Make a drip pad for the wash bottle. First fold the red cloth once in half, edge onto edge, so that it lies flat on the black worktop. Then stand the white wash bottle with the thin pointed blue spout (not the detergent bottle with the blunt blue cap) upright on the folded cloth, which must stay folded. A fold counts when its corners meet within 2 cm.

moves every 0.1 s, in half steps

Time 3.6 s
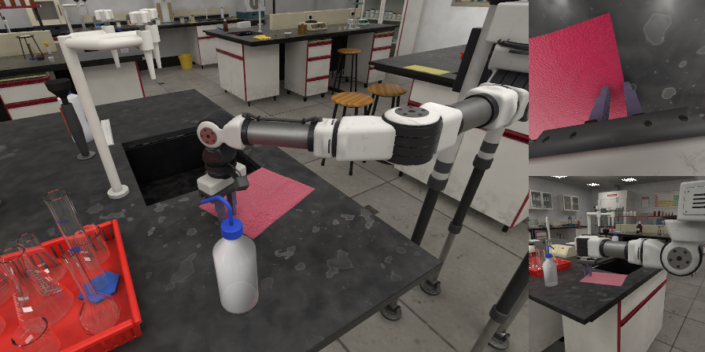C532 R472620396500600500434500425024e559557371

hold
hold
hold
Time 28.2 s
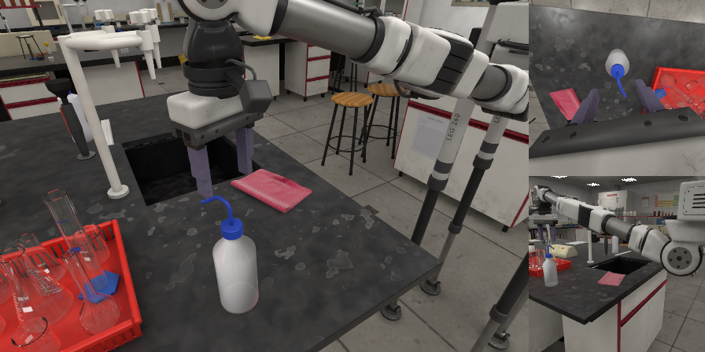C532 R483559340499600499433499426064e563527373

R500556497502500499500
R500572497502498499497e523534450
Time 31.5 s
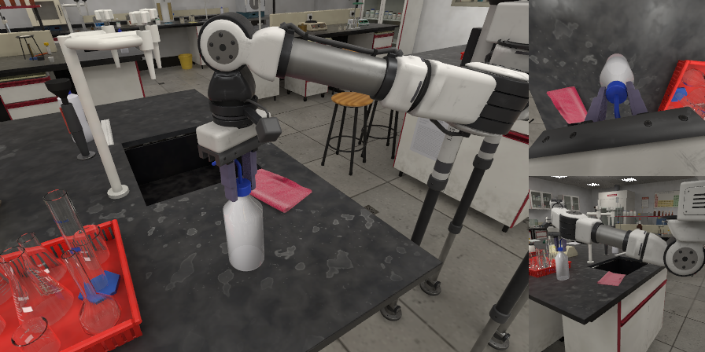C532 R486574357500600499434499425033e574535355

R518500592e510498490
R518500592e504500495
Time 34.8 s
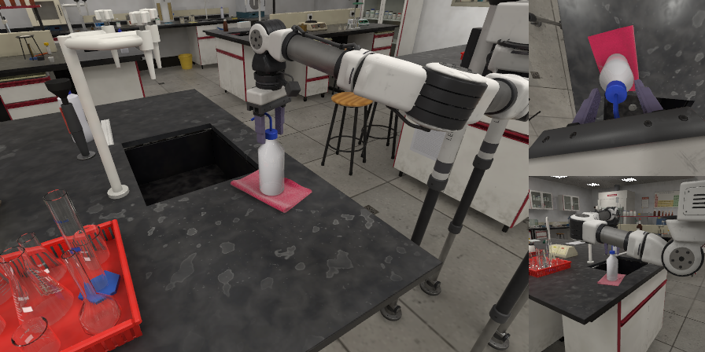C532 R500581426500600500434500425060e565537364

R500498500
R500488500
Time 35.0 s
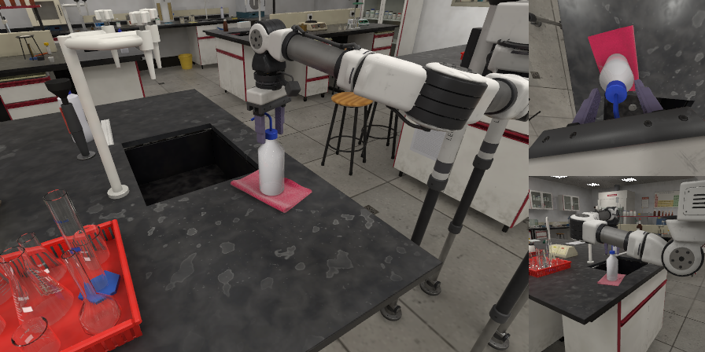C532 R500581426500600500434500425060e565537364

R500472500
R500450500e503468508
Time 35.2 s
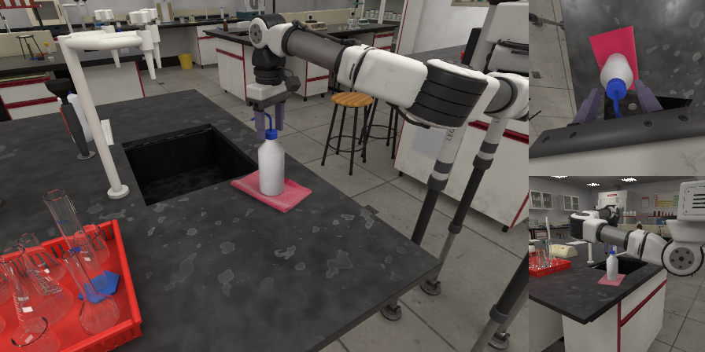C532 R500577426500600500434500425060e565536365

R500432500
R502416499
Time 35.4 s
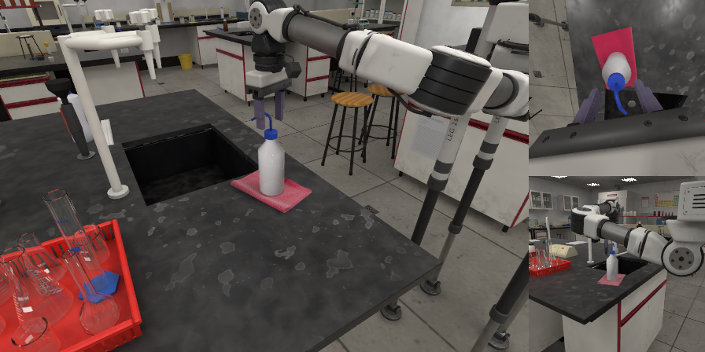C532 R500570426500600500434500425060e566532366

R503408500
R512406499e508452514
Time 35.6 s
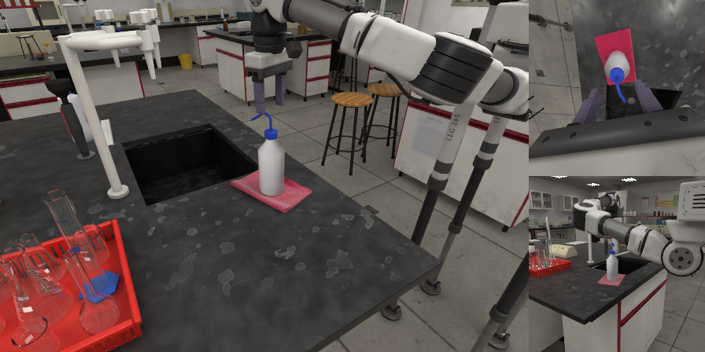C532 R500560426500600500434500425060e566528368

R525412497e515452507
R539428497e523462494
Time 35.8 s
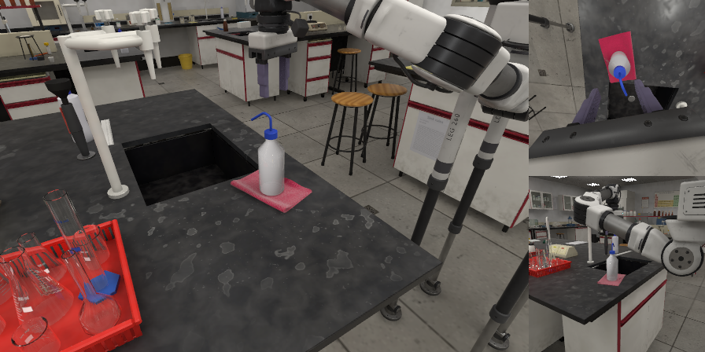C532 R504551425500600500434500425060e567523369

R547448497e524474486
R540466498500502500500
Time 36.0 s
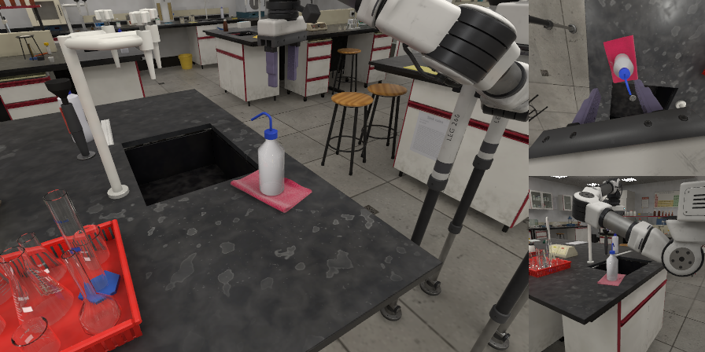C532 R508546425500600500434500425060e570520367

R529480499
R516490499
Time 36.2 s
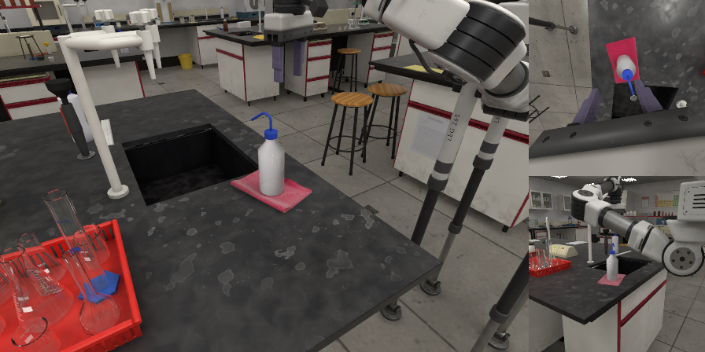C532 R511544425500600500433500425060e571519366

hold
hold
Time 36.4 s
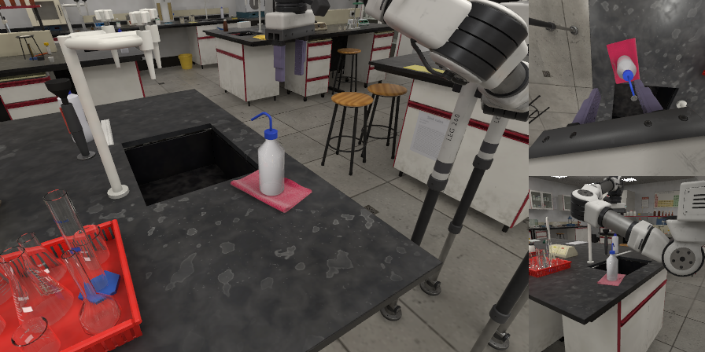C532 R511544425500600500433500425060e572518365

hold
hold
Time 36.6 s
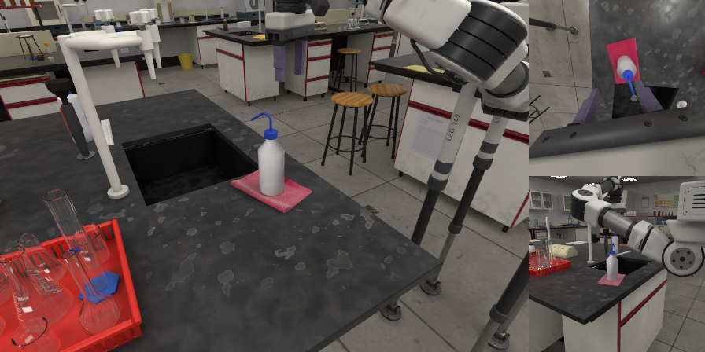C532 R511544425500600500433500425060e572518365

hold
hold
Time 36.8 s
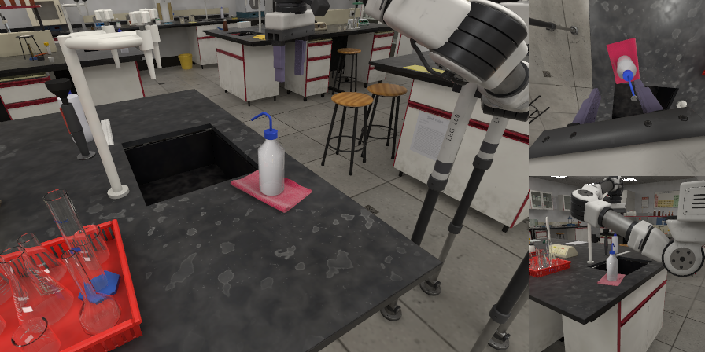C532 R511544425500600500433500425060e572518365

hold
hold
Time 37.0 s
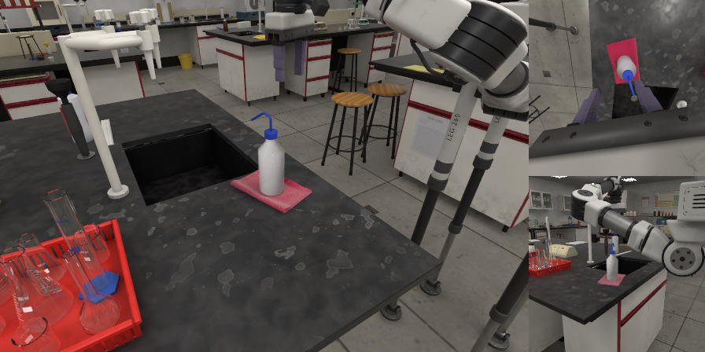C532 R511544425500600500433500425060e572518365

done
